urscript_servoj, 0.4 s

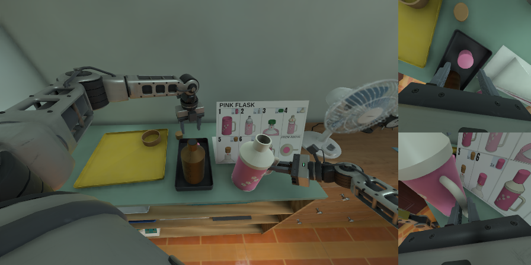R joints 55 35 -77 64 -45 52 -92, 520 -77 100, 7 87 -48, 100 -8 0, 14. L joints 83 50 -94 84 -93 81 -97, 499 288 163, 0 0 -100, 74 -67 0, 64. Torso joints 489. Base. Head 28 43. Camera 113 39 568, 65 34 -68, 47 -88 0
servoj([0.9599, 0.6066, -1.3365, 1.1138, -0.7834, 0.9035, -1.6042]) # right
rq_move(224) # right
servoj([1.4571, 0.8654, -1.6347, 1.4722, -1.6264, 1.4173, -1.6950]) # left
rq_move(107) # left
set_torso([0.489])
set_base([0.000, 0.000, 0.0000])
set_head([0.4901, 0.7494])

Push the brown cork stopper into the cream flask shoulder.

servoj([0.9549, 0.6041, -1.3340, 1.1088, -0.7812, 0.9040, -1.6118]) # right
rq_move(255) # right
servoj([1.3439, 0.8100, -1.6261, 1.0924, -1.6089, 1.3079, -1.6698]) # left
set_base([0.000, 0.000, 0.0004])
set_head([0.4882, 0.7491])
